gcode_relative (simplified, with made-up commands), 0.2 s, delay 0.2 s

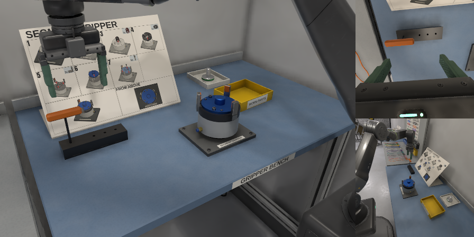R 581 436 189, 0 0 -100, -1 -100 0, 104. Base. Camera -38 579 459, 72 -48 -51, -55 -84 1

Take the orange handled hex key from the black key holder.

G91 G1 X5.8 Y6.1 Z-17.6
